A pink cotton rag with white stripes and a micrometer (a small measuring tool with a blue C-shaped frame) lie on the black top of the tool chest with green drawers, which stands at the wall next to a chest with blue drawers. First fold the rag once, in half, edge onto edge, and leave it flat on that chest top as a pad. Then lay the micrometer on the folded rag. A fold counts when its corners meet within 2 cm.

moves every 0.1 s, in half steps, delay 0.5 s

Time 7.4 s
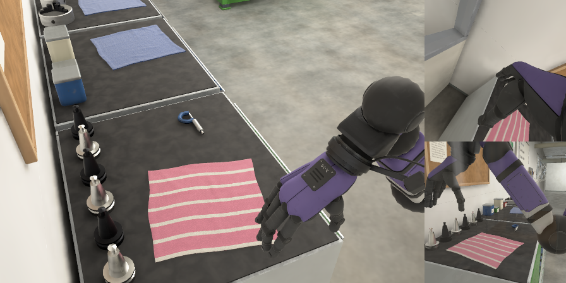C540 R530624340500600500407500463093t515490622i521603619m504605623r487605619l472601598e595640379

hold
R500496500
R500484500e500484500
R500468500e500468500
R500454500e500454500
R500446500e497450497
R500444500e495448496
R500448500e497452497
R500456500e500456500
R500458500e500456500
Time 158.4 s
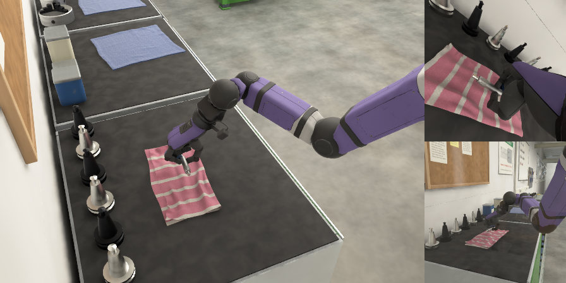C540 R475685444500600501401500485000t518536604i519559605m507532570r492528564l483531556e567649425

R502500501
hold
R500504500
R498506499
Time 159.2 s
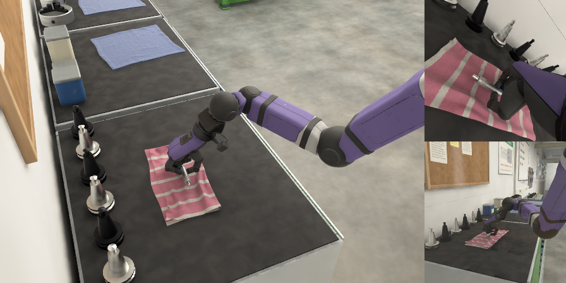C540 R475691443500600501401500486000t518536604i519559605m507532570r492528564l483531556e569651423

R499508502
R500510500
R500510500t503523483i506476480
R500510500
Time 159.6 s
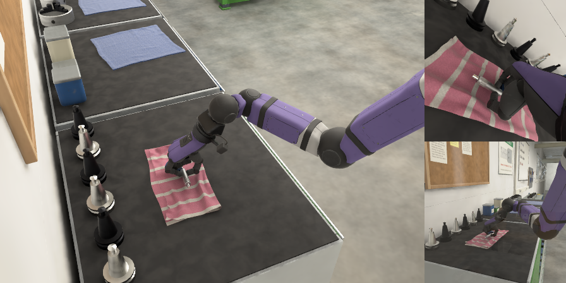C540 R475693443500600501401500486000t518536604i519559605m507532570r492528564l483531556e570651422

R500498500
hold
hold
hold
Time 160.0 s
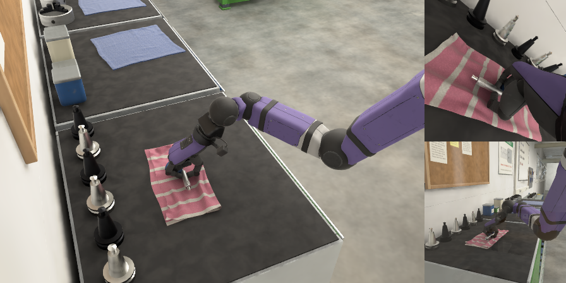C540 R475695443500600501401500485000t518536604i519559604m507532570r492528564l483531556e570652421

hold
hold
R500500500t503523484i506477481
Rt502516491i504484488m500500503r500500502l500500502
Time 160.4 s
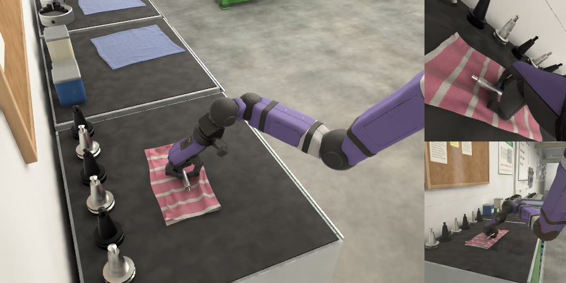C540 R475695443500600501401500485000t518536604i519559604m507532570r492528564l483531556e570652421

Rt500502497i501499497m500501506r499502509l500500506
Rt500492500i499509501m500504514l499501512
Rt498490500i498510501m500502509l500500507
Rt498489501i498509501r500501503
Rt500496500i500503500m500501503r500501503l500501502
Rt501500500r500501503l500502504
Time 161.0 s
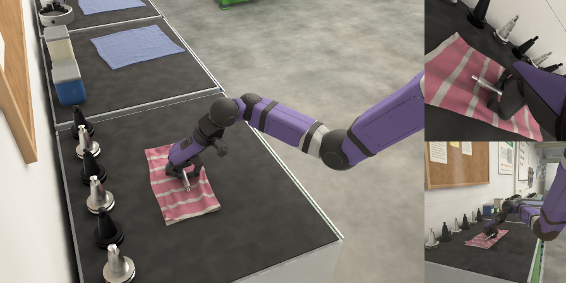C540 R475695443500600501401500486000t518535604i519560604m507532573r492529567l483531559e570652421

Ri500499500m499502504r500501503l500501505
Rt500504499i500496499m499500501r500499500l500500502
Rt500506498i500494498m500498496r500499496l501499497
Ri501495498
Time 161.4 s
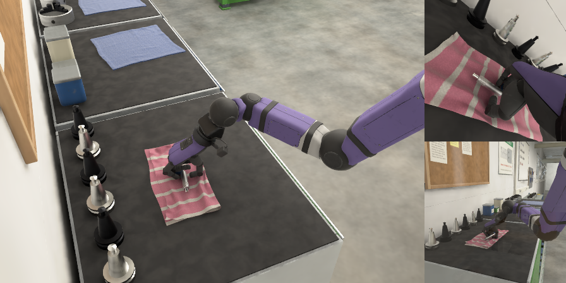C540 R475695443500600501401500486013t517524604i517570605m507535582r491531575l482531566e570652421

Rt500498501i500502501m500501503r500500501l500501502
Ri499504502m500501503r500501503l500501502
R500492500t500496501m500501503l500501502
R500476500m500501502l500500502
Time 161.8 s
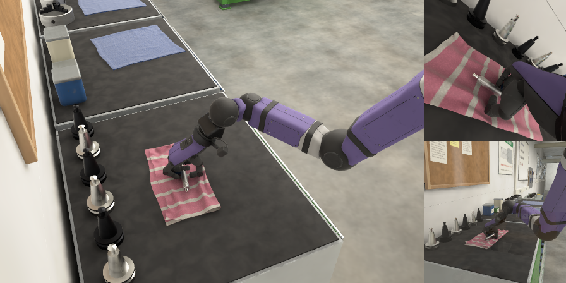C540 R475695443500600501401500486007t517529603i518567604m506535584r491531577l482532568e570652421

R500456500
R500438503
R509428511500510503500l500500501
R520420523501524511500
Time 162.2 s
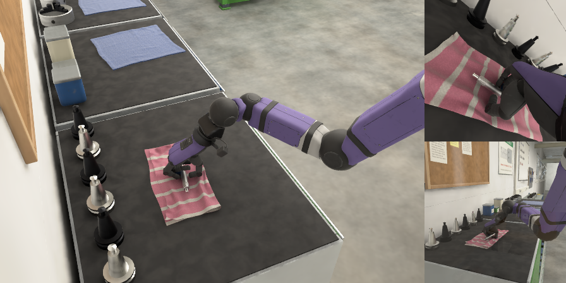C540 R475695443500600501401500486009t517527604i517569605m506535585r491531578l482532568e570652421

R533424526503532518500
R536426529503534521500
R530436529503530518500
R524446524503524515500
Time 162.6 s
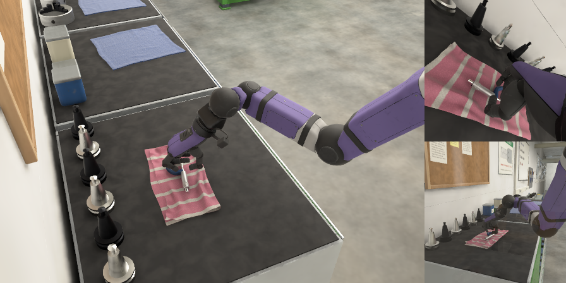C540 R475683444498600501401499488011t518526604i517569605m506536586r491532578l482532570e567649425

R515466516502516510500
R508484507
hold
hold
